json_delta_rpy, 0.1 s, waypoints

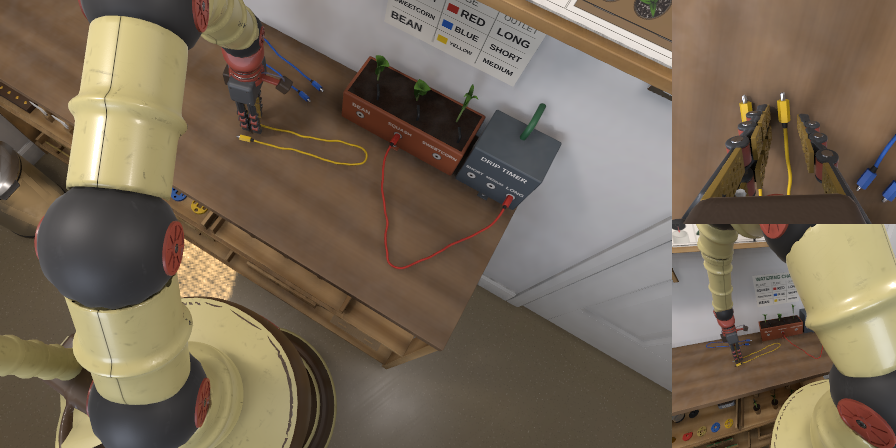R 572 293 33, -1 4 -100, 96 29 0, 30. Base. Camera 140 -157 986, 31 15 -94, 53 -85 4

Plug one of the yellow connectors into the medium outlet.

{"arm": {"position": {"x": 2.5, "y": -1.6, "z": -9.6}, "rotation": {"roll": -0.1, "pitch": 0.1, "yaw": 1.2}}, "base": {"forward": 0.4, "left": -0.3, "turn_left": 0.0}}
